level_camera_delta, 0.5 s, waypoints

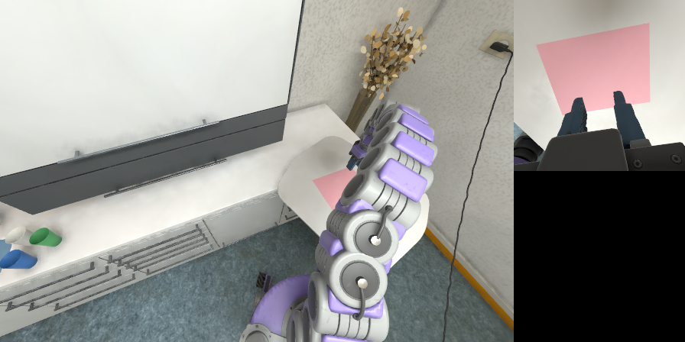R 427 681 515, 0 100 0, 93 0 38, 36. Base. Head 17 54. Camera 1657, 0 82 58, 100 0 0

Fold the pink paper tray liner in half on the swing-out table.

R501591492500500500500 B500500500
